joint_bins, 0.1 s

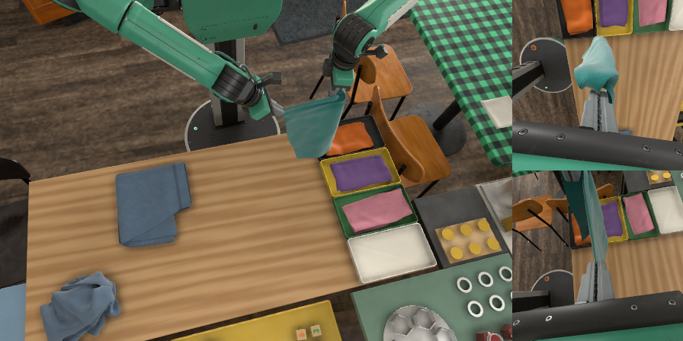R joints 137 20 -134 107 -9 31 -61, 535 36 479, 1 64 -76, 100 -1 0, 2. L joints 127 43 -111 109 -63 87 134, 519 196 498, 0 -1 -100, 96 -28 0, 2. Torso joints 780. Base. Camera 1044 -190 1293, -39 13 -91, 25 97 3

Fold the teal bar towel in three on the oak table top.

128 128 128 128 128 128 128 6 128 128 128 128 128 128 128 7 128 128 128 128
